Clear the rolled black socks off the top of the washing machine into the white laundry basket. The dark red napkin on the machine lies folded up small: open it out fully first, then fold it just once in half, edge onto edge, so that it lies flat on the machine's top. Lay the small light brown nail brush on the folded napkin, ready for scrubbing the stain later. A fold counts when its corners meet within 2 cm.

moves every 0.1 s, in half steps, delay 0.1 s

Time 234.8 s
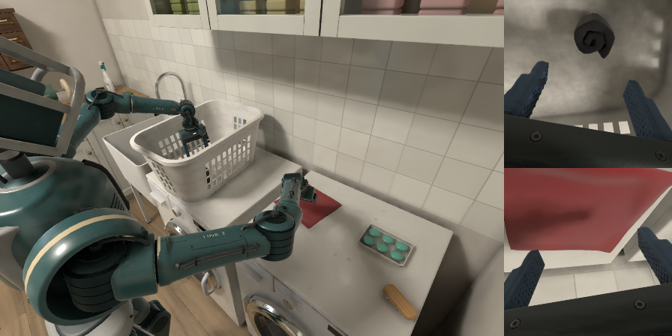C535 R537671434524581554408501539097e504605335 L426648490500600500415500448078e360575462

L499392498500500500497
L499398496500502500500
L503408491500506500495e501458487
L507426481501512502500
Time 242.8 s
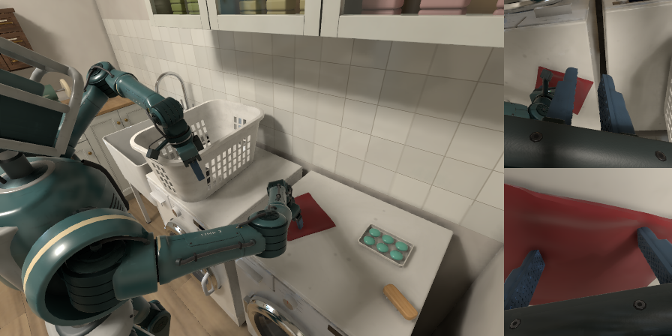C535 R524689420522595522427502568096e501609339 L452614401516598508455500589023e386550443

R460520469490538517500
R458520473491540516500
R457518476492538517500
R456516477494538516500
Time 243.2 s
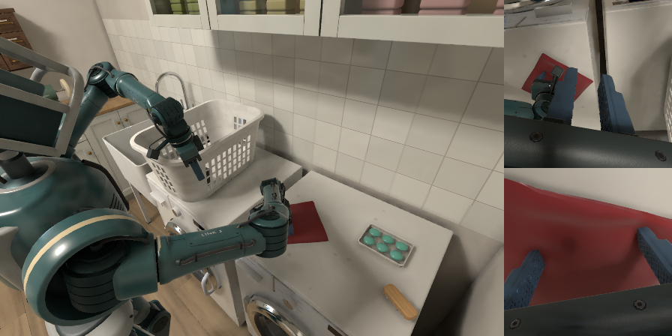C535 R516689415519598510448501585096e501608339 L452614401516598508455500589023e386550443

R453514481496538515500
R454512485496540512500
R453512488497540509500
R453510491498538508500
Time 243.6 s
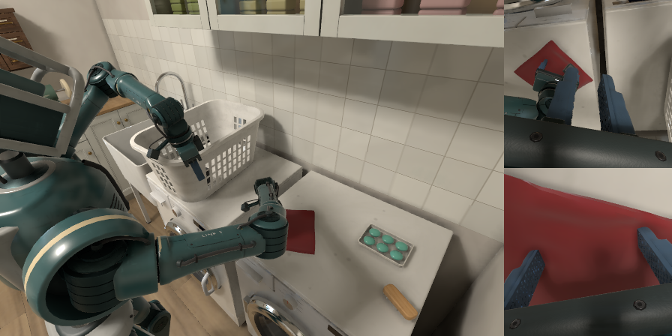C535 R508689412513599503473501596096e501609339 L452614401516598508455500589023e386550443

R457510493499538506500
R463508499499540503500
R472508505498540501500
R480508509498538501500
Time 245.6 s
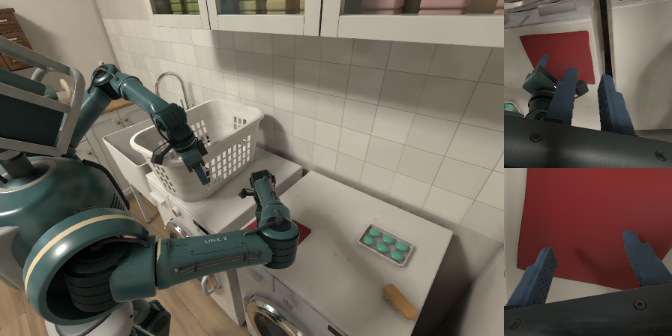C535 R506677400512599497522500597065e506606331 L456619400519598508459501591023e388551443

R557492413501490497490e520482412 L559572470503518483500
R556492414501490497500 L564576466502520482500
R556492414499490498490 L566580465504520481500
R556492414499490498500 L566578465504520481500
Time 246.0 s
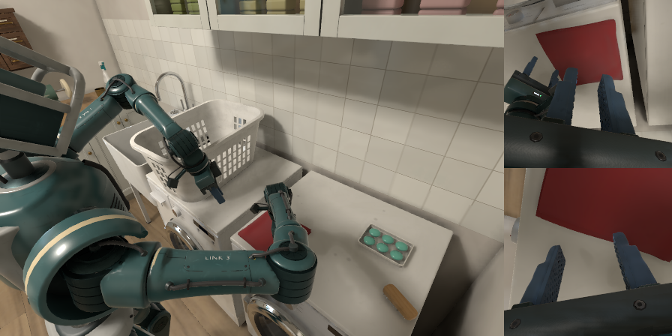C535 R518676382513599498515500599047e510602313 L468634393531595507471502596023e398558439

R557492413499490498491 L565578464504520481500
R557492413498488497500 L563578465504520481500
R556492414499488496491 L563578465504520481500
R556492414501490497500e487480427 L563576468504518481500
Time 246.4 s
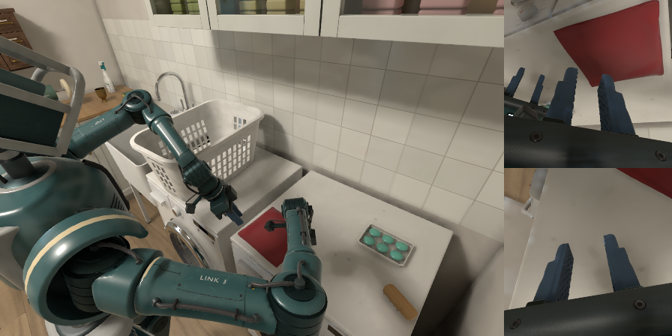C535 R530674364515599499507500600029e510599295 L481650386544590505486502599023e409569434

R556492414501490497500 L561576473503516483500
R551492422499492498500 L559574480502512489500
R543494435499492498500 L553572486502508492500e524578474
R532496454499494498500 L544562494e516578477
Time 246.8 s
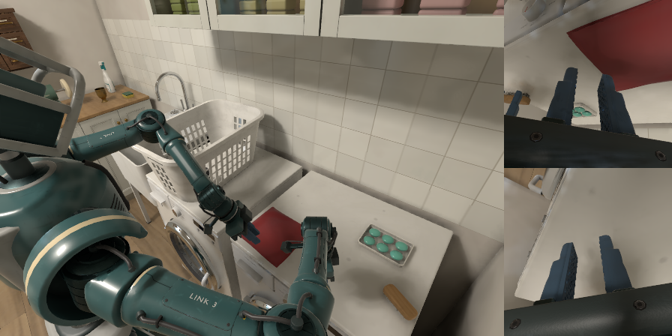C535 R541672347516599500500500600025e507596281 L494666381553585502496500600023e416582427

R519498471499496498500 L536552500e506568484
R509498484 L528538503501500497500e504552485
L517526500e502538489
L508512502e497518499
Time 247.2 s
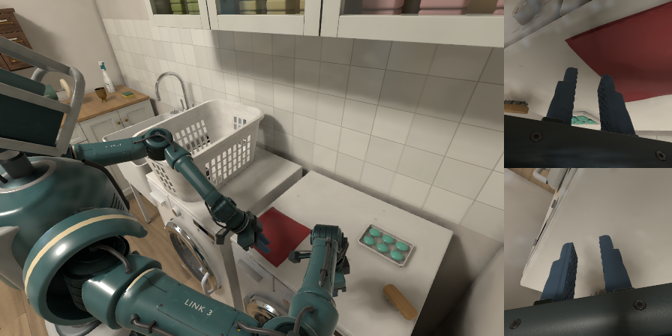C535 R544672341517599500497500600025e505595276 L501676380554584501498500600023e419596422

hold
hold
L500498500
hold
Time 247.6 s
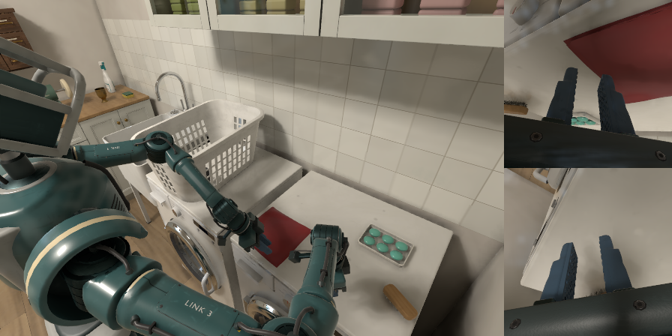C535 R544672341517598500497501600025e505595276 L501677381555584501498500600023e419599422

L504506499499500503500
L509514499501502504500
L516524502500504507500e502528484
L518532502499504510500e502544477
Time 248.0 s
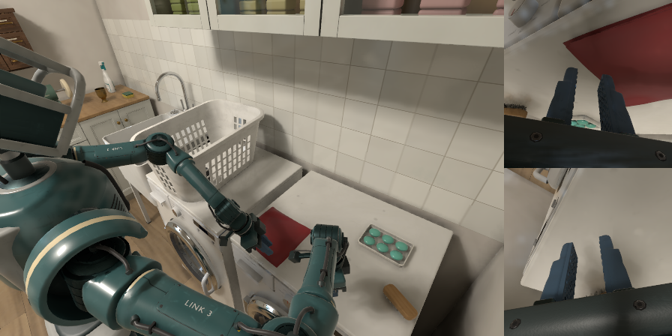C535 R544672341517598500498501600025e505595276 L503679381553585501498500600023e419600421

L517538503499504510500
L513536501500504507500
L507526500
L503516501501500502500
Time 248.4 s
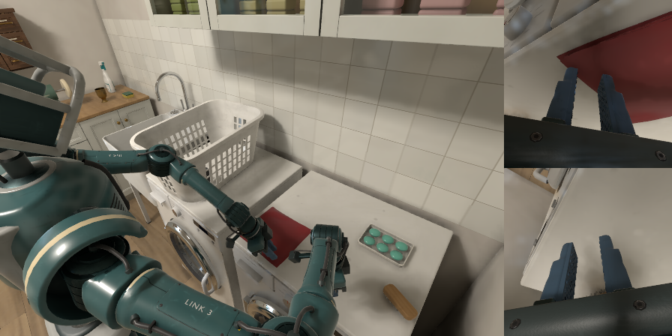C535 R545672341517598500498501600025e505595276 L506686381547588499501500600023e420607416

hold
hold
hold
L500500500
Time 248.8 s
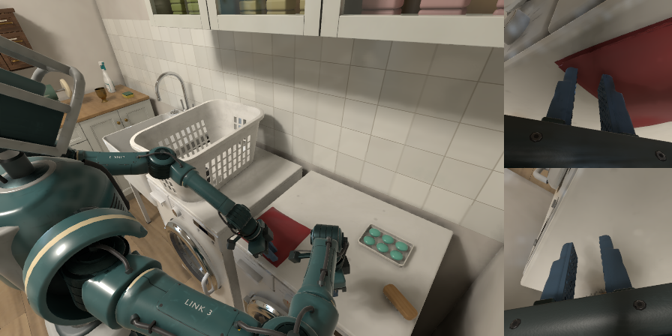C535 R544672341517598500498501600025e505595276 L506688381547588499501500600023e420609414

L500504500
L500508500
L502508499
L500506500
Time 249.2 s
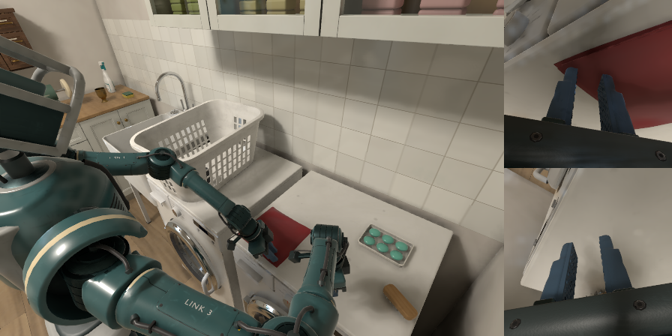C535 R544672341517598500498501600025e505595276 L506689381547588500501500600023e420609414

L500506500
L500508500
L500508500
L500508500
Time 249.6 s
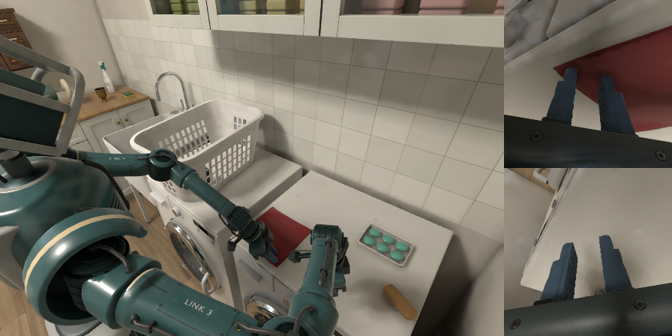C535 R544672341517598500498501600025e505595276 L506690381547588499501500600023e420610413

L500500500
hold
hold
hold
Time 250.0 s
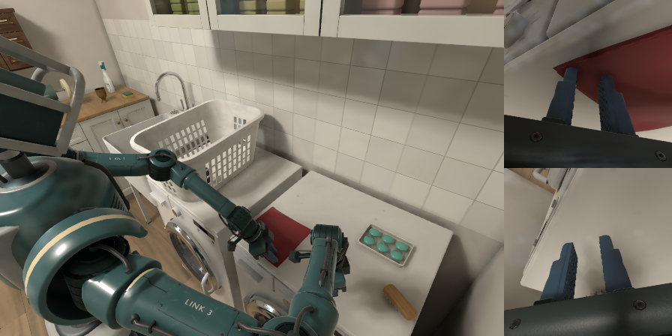C535 R545672341517598500498501600025e505595276 L506690381547588499501500600023e420610413

hold
hold
L500504500
L498506501500500500490
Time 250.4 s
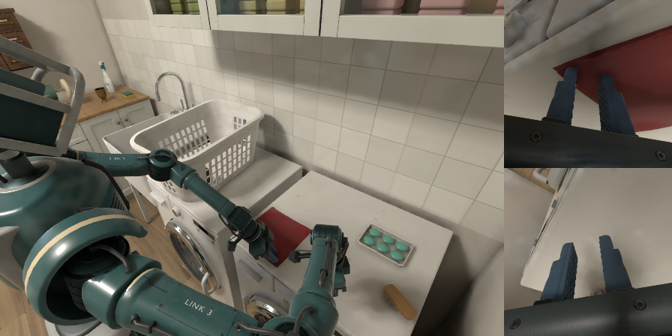C535 R544672341517598500498501600025e505595276 L506690381547588499501500600023e420610413

L498504501500500500490
L499506503500500500491
L499506503500500500493
L499504503501500502495
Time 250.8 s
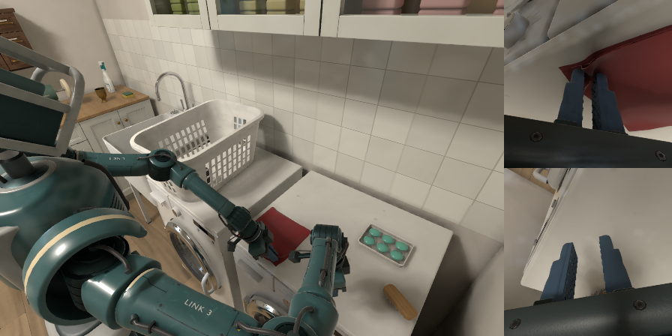C535 R544672341517598500498501600025e505595276 L506690381547588499501500600006e420610413

hold
hold
hold
hold
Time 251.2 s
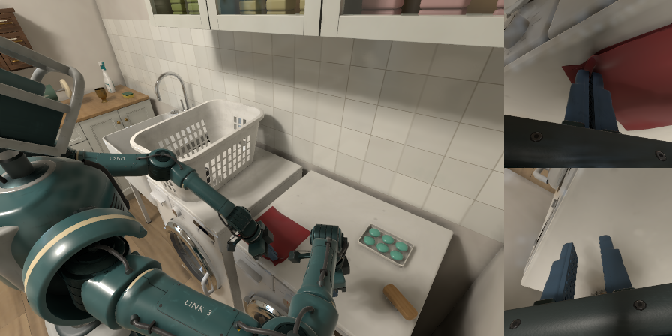C535 R544672341517598500498501600025e505595276 L506690381547588499501500600002e420610413

hold
hold
hold
hold
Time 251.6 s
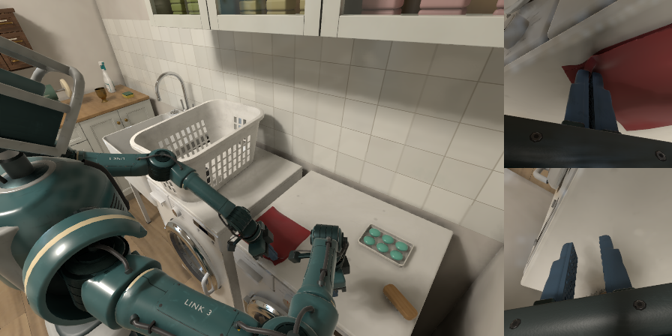C535 R544672341517598500498501600025e505595276 L506690381547588499501500600002e420610413

hold
hold
hold
hold
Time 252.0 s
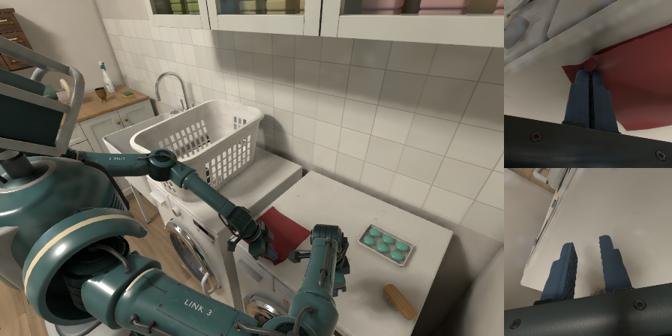C535 R544672341517598500498501600025e505595276 L506690381547588499501500600002e420610413

hold
hold
hold
hold
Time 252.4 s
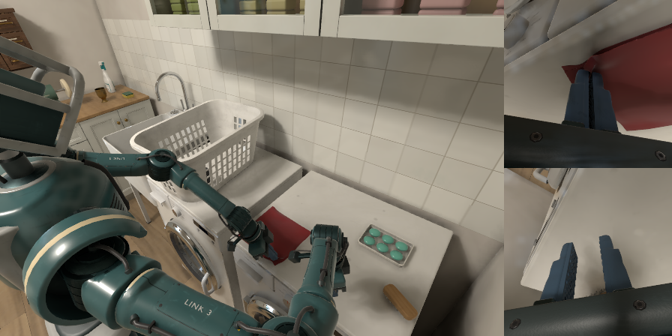C535 R544672341517598500498501600025e505595276 L506690381547588499501500600002e420610413

hold
hold
hold
hold
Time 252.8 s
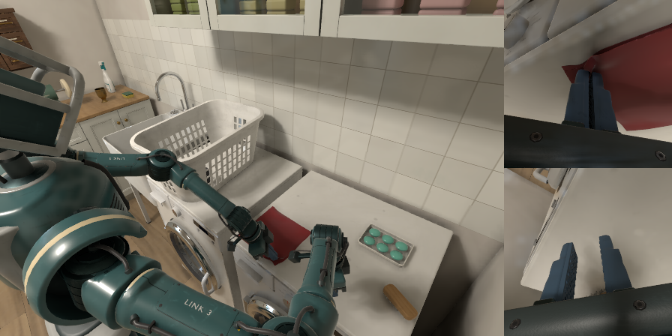C535 R544672341517598500498501600025e505595276 L506690381547588499501500600002e420610413

hold
hold
hold
hold
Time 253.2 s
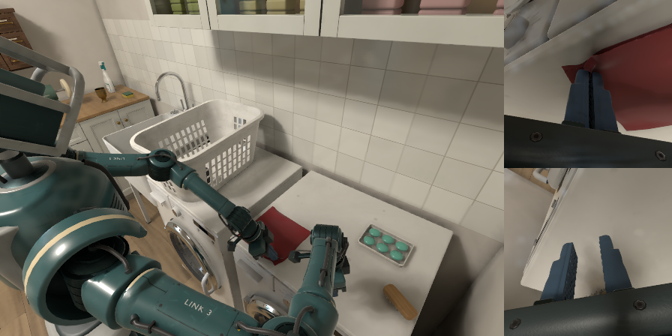C535 R544672341517598500498501600025e505595276 L506690381547588499501500600002e420610413

hold
hold
hold
hold
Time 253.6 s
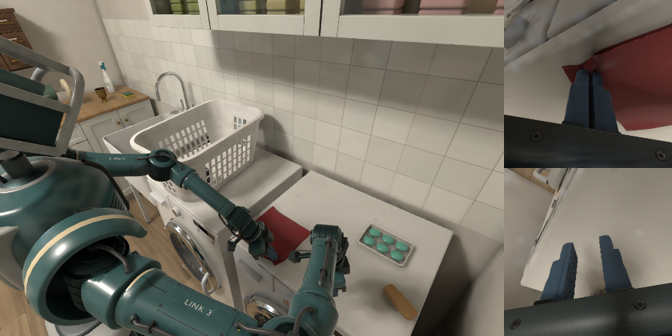C535 R544672341517598500498501600025e505595276 L506690381547588499501500600002e420610413

hold
hold
hold
hold
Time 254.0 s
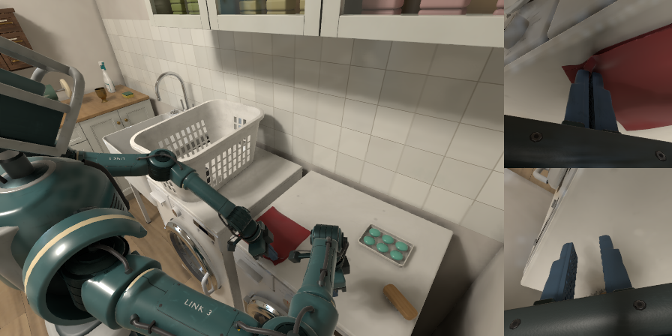C535 R544672341517598500498501600025e505595276 L506690381547588499501500600002e420610413

hold
hold
hold
hold
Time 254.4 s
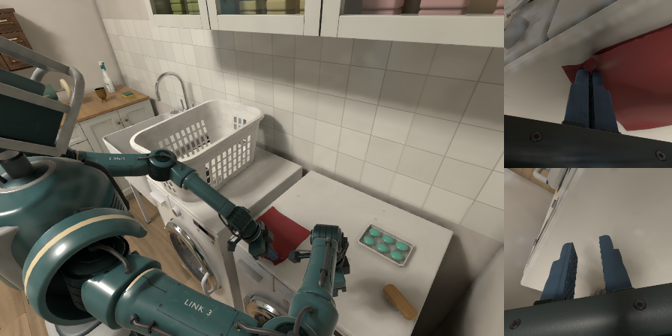C535 R544672341517598500498501600025e505595276 L506690381547588499501500600002e420610413

hold
hold
hold
hold
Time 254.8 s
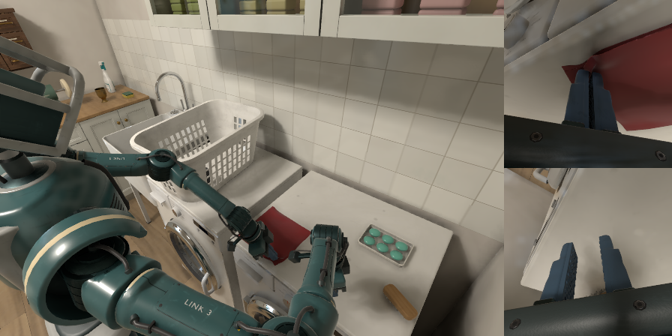C535 R544672341517598500498501600025e505595276 L506690381547588499501500600002e420610413

hold
hold
hold
hold
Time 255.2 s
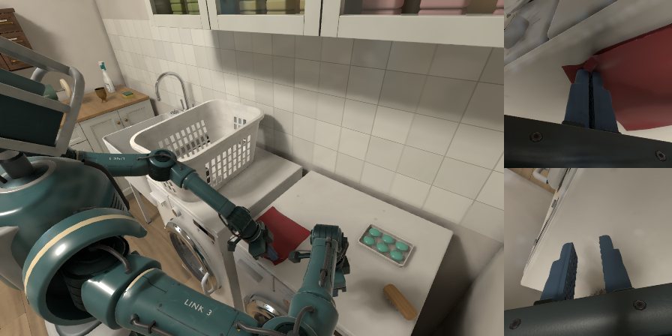C535 R544672341517598500498501600025e505595276 L506690381547588499501500600002e420610413

hold
hold
hold
hold
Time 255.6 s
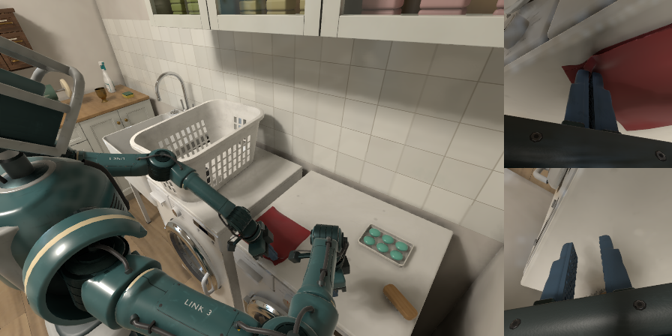C535 R544672341517598500498501600025e505595276 L506690381547588499501500600002e420610413

hold
hold
hold
hold
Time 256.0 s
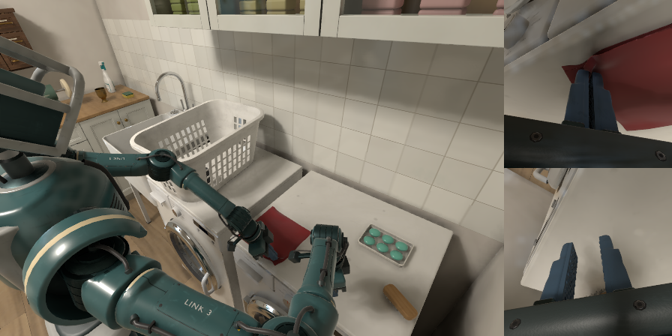C535 R544672341517598500498501600025e505595276 L506690381547588499501500600002e420610413

hold
hold
hold
hold
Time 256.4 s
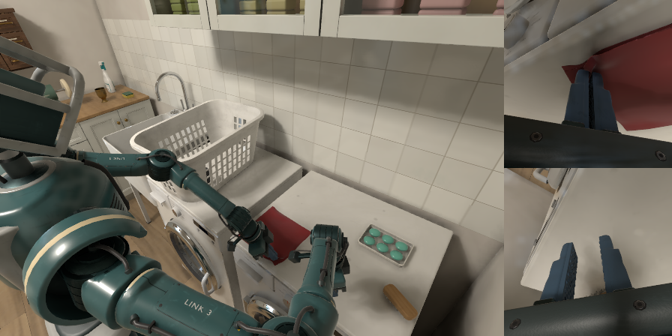C535 R544672341517598500498501600025e505595276 L506690381547588499501500600002e420610413

hold
hold
hold
hold
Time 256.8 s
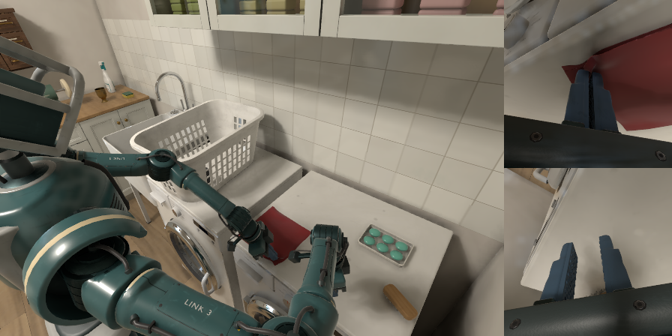C535 R544672341517598500498501600025e505595276 L506690381547588499501500600002e420610413

hold
hold
hold
hold
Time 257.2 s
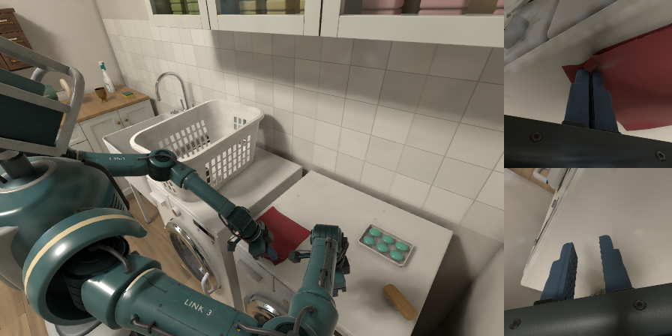C535 R544672341517598500498501600025e505595276 L506690381547588499501500600002e420610413

hold
hold
hold
hold
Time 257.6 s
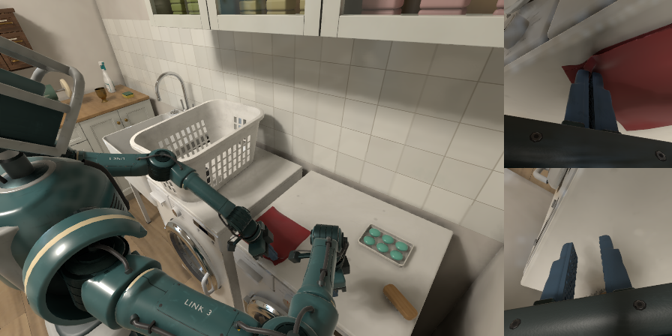C535 R544672341517598500498501600025e505595276 L506690381547588499501500600002e420610413

hold
hold
hold
hold
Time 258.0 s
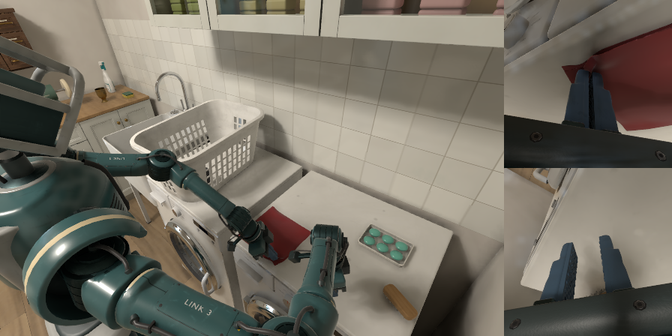C535 R544672341517598500498501600025e505595276 L506690381547588499501500600002e420610413

hold
hold
hold
hold
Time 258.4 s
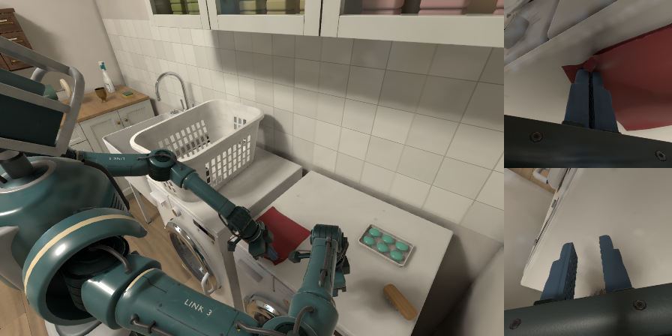C535 R544672341517598500498501600025e505595276 L506690381547588499501500600002e420610413

hold
L500500507
L499492513501500504500
L499478520500500507500
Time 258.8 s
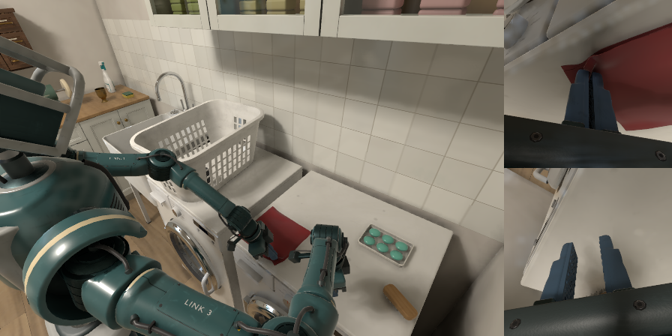C535 R544672341517598500498501600025e505595276 L506690381546589499501500600002e420610413

R498500501 L498466526501500509500
R494498506 L497458538503500512500
R487498516499500496500 L497456550503498512500
R476498533500502493500 L500460568504498509500
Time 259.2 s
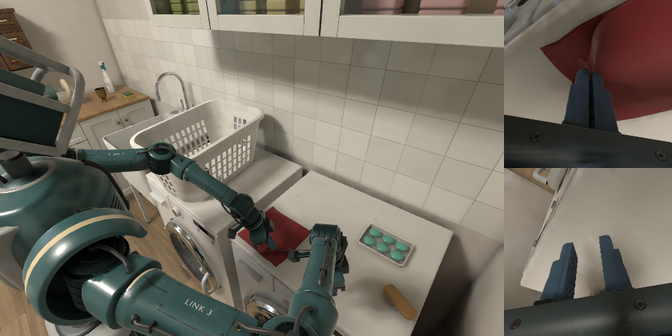C535 R544672342518598500498501600025e505595277 L505682388540592500501499600002e420606416

R462496547499502488500 L500468579504498507500
R450494562500502486500 L503474594506498506500
R443492572500502483500 L503478601507500503500
R439492577499502481500 L505482605508500502500
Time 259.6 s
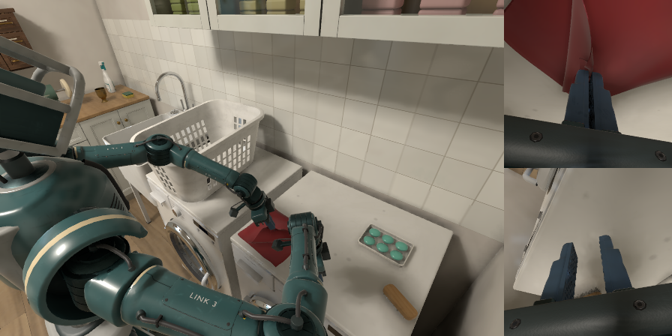C535 R535670353527596500499501600025e507596281 L505676405535594504500495600002e418601422

R436494577499504481500e518508573 L503484601507498500500
R435502572500504486500 L504486584506498501500
R437508567501502490500 L503488568
R435518558500500493500 L502492542503500501500
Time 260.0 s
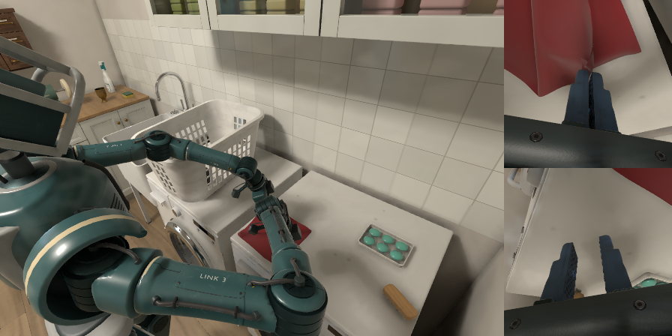C535 R522670369538592499502501600025e510598295 L506672424534594508500491600002e415600427

R437526550 L501496523
R443528541 L501498509
R453526534
R465520523
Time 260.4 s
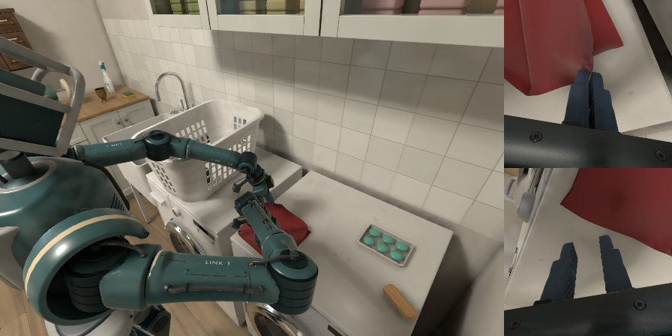C535 R510675379541591499501500600025e510604309 L506672429534593509500491600002e415600428

R478512515e497504524 L500500500
R490506507
R497502502500500500500
hold
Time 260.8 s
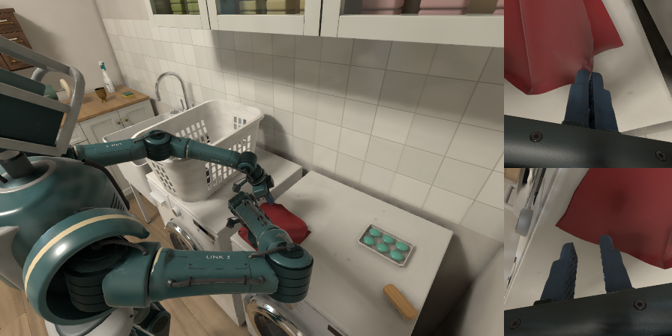C535 R506677382541591499501500600025e509605315 L506671429534593509500490600002e415600428

hold
hold
R503506501
R506514498500500500503
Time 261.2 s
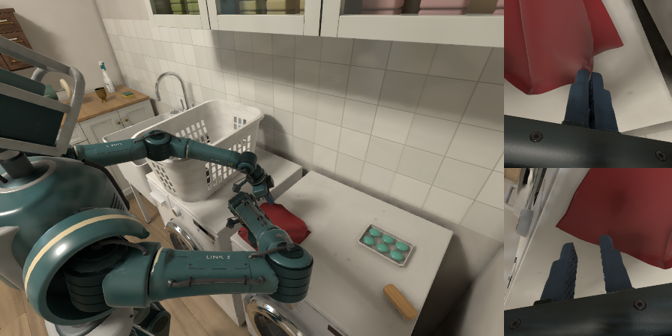C535 R506677382541591499502500600025e509605315 L506672429534593509500490600002e415600428

R511526498500502500500
R513534498
R512536499
R509534499
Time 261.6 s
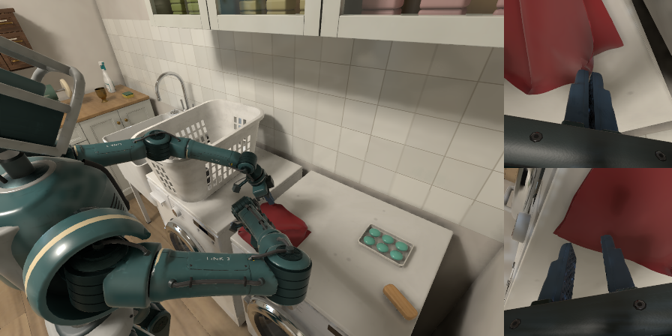C535 R508683381541591498503501600028e509608315 L506672429534593509500490600002e415600428

R504526499
R500516500
hold
hold
